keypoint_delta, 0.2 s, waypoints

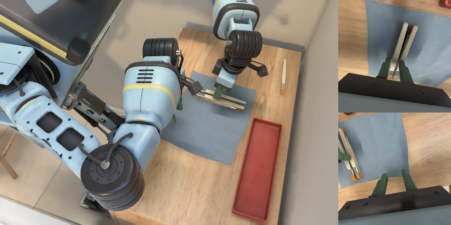R 11 692 530, 16 98 -7, -39 0 -92, 40. L 148 738 649, -20 98 8, -39 0 -92, 25. Base. Camera 771, -1 79 61, 100 1 0

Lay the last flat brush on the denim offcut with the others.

R500500500 L499490500502500500502500500 B500500500
